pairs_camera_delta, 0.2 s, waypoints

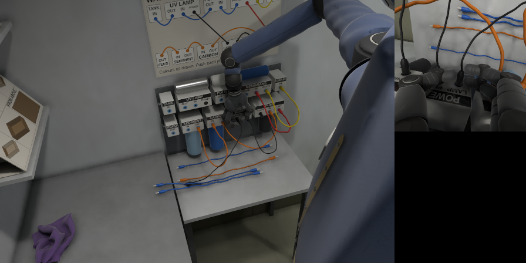R 205 -45 1597, 18 72 67, -92 36 -14, 14, tips 0 -19 158, 15 17 160, -15 18 160. Base. Camera 1883, -9 -79 -61

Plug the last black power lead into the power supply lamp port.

position x=+0 y=+0 z=+0 grip=+6 thumb thumb_x=+0 thumb_y=-5 thumb_z=+1 index index_x=+0 index_y=+3 index_z=+0 middle middle_x=+0 middle_y=+2 middle_z=+0 | base forward=+0 left=+0 turn_left=+0.0
